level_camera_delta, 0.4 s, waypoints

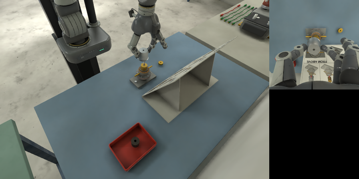R 44 428 548, 0 100 0, 82 0 57, 46, tips 0 -36 176, 30 94 176, 0 33 178, -30 108 170. Camera 631, 0 80 60, 100 -1 0

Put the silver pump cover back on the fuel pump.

R508531506500500500485t500509498i500500500m500488496r500500500
